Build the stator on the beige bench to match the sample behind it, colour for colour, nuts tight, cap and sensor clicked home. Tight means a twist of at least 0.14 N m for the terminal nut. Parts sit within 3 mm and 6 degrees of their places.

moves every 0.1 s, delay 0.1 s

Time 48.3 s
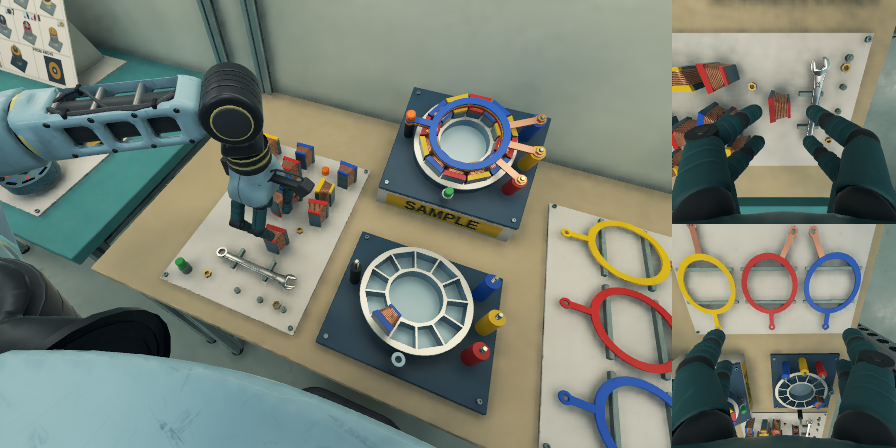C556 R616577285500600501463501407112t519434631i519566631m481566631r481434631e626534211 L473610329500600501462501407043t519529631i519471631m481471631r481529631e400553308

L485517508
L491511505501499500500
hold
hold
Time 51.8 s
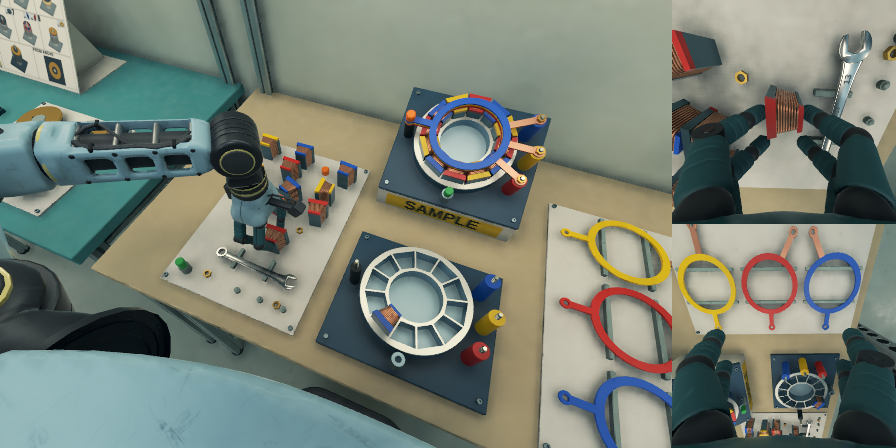C556 R616577286500600501463501407112t519434631i519566631m481566631r481434631e626534211 L469628332499600501465501406031t519524632i519477631m481479631r481520631e399557305

Lt500500499i500499500m500505500r500494500
Lm500505500r500494500
Lm500505500r500494500
Lm500505500r500494500
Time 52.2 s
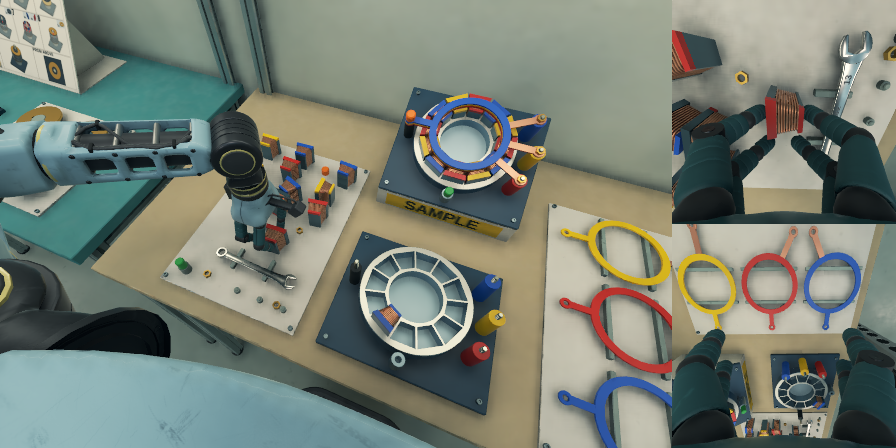C556 R616577285500600501463501407112t519434631i519566631m481566631r481434631e626534211 L469628332499600501465501406032t519525631i519476631m481484631r481514631e399557305

Lm500505500r500494500
Lm500505500r500494500
Lm500505500r500494500
Lm500505500
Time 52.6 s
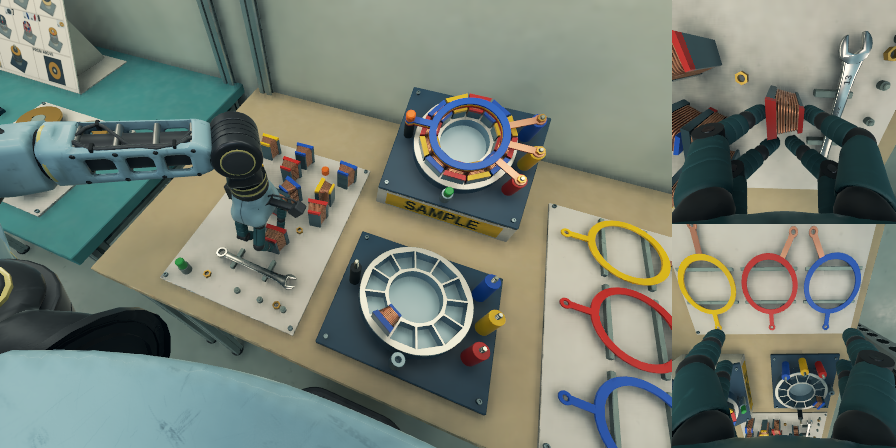C556 R616577285500600501463501407112t519434631i519566631m481566631r481434631e626534211 L469628332499600501465501406032t519525631i519476631m481490631r481507631e399557305

Lm500505500
Lt500496499i500507498m500506497r500493496
Lt500485496i500523492m500520489r500478488
Lt500476491i500535483m500531478r500467476
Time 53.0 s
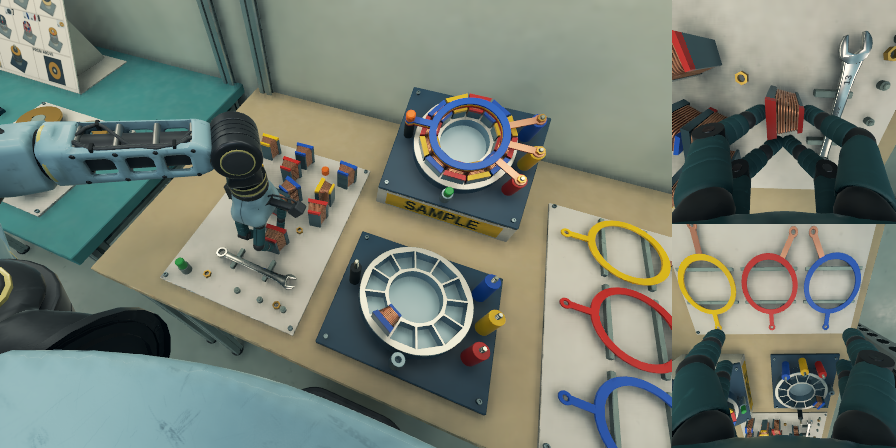C556 R616577285500600501463501407112t519434631i519566631m481566631r481434631e626534211 L469628332499600501465501406030t519524631i519478631m481492631r481505631e399557305

Lt500474489i500538479m500535474r500464472
Li500538479
L499498499
L499495499
L499491499
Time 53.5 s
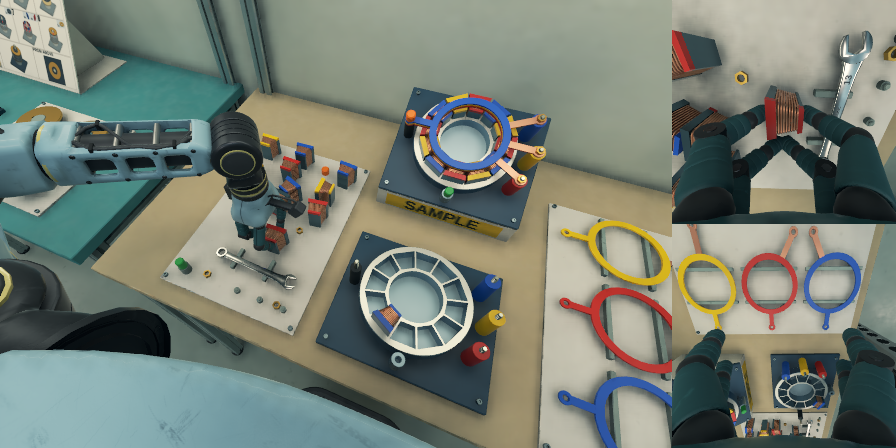C556 R616577285500600501463501407112t519434631i519566631m481566631r481434631e626534211 L469628332499600501465501406026t519522630i519479631m481494630r481503631e399557305

L500486499
L500484499
L500481499
L500483499
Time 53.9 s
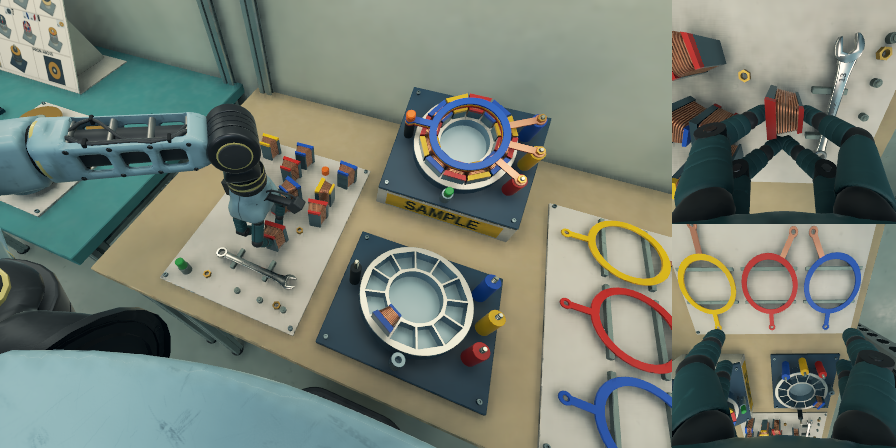C556 R616577285500600501463501407112t519434631i519566631m481566631r481434631e626534211 L469624332499600501465501406026t519522630i519479631m481494630r481503631e398556305

L500486499
L500490499
hold
hold
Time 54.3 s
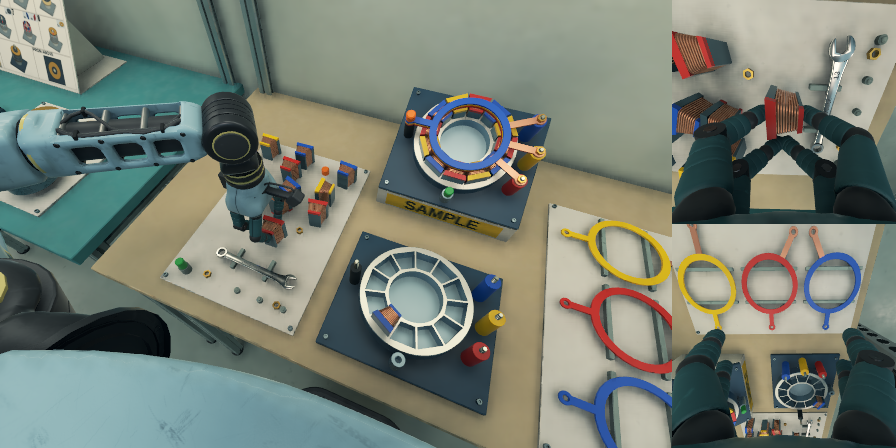C556 R616577285500600501463501407112t519434631i519566631m481566631r481434631e626534211 L469620332499600501465501406026t519522630i519479631m481494630r481503631e398555305

hold
hold
L500493498
L500487498
L500478498
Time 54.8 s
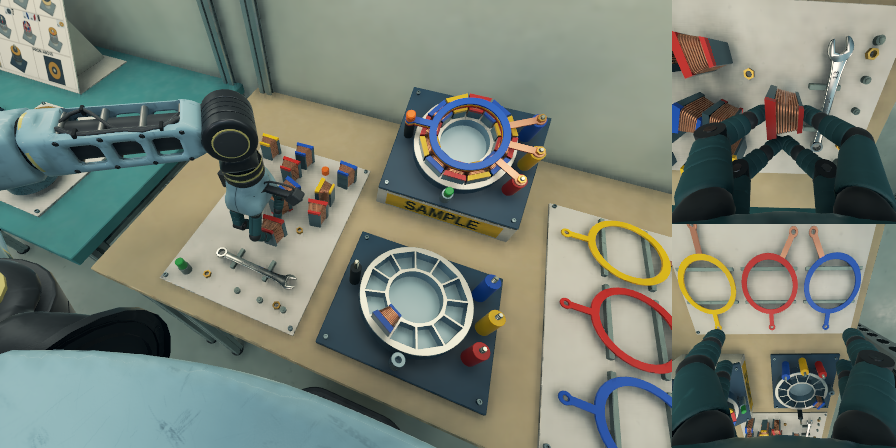C556 R616577285500600501463501407112t519434631i519566631m481566631r481434631e626534211 L469619332499600501465501406026t519522630i519479631m481494630r481503631e398555305

L500471498500501500500
L504467495500506500500
L510466490500513500500
L516470487500519500500e509494511
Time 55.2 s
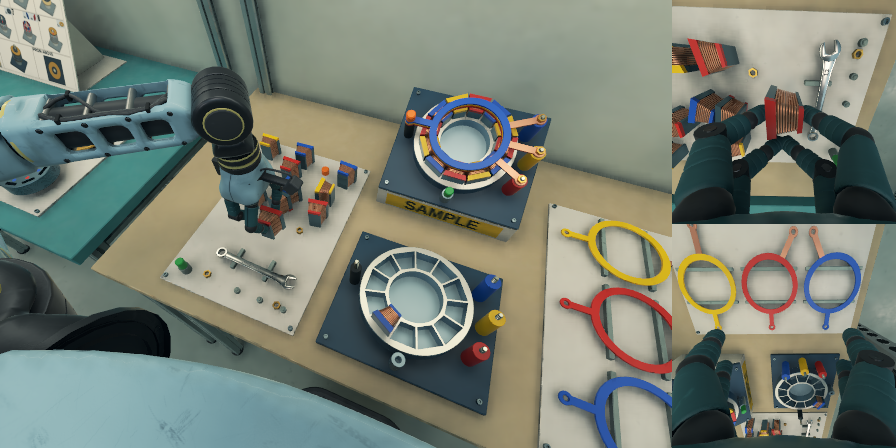C556 R616577285500600501463501407112t519434631i519566631m481566631r481434631e626534211 L470610331499600501461501408026t519522630i519479631m481494630r481503631e398553305

L519476485500522500500e513495514
L520485485500524500500
L519492485500525500500
L517497485500525500500
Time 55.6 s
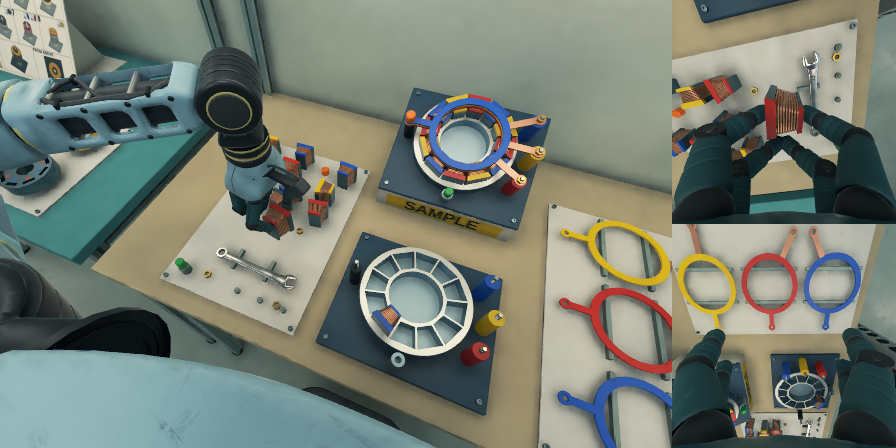C556 R616577285500600501463501407112t519434631i519566631m481566631r481434631e626534211 L476604327499600502439501421026t519522630i519479631m481494630r481503631e402553309

L517499486500525500500
L516499486500525500500
L517499486500525499500
L517499486500525499500
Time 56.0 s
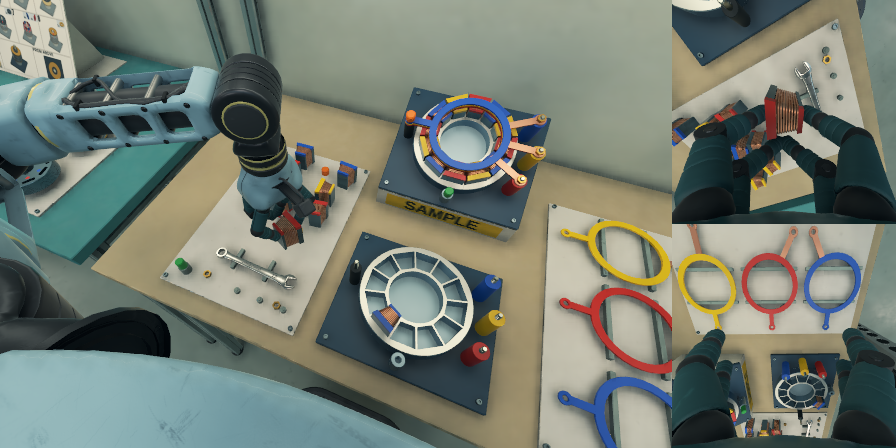C556 R616577285500600501463501407112t519434631i519566631m481566631r481434631e626534211 L481604323499600502422501437026t519522630i519479631m481494630r481503631e405553312

L518500486500525499500
L518499486500525500500
L517499486500526500500
L517498486500526500500
